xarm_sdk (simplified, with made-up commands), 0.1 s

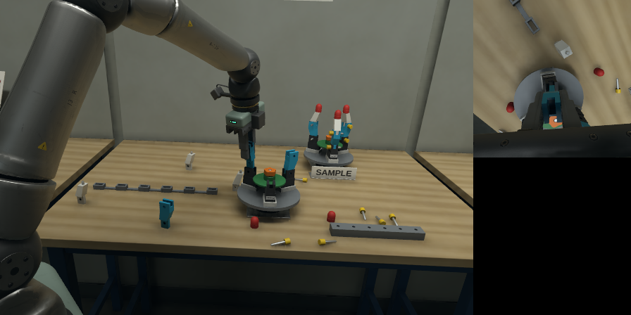R 610 102 149, 16 4 -99, 95 26 17, 20. Base. Camera 19 -498 465, 63 68 -37, 74 -67 3
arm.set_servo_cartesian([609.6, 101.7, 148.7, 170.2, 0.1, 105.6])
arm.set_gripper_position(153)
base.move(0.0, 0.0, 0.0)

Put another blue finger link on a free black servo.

arm.set_servo_cartesian([608.4, 101.8, 147.9, 170.1, 0.1, 105.3])
arm.set_gripper_position(0)
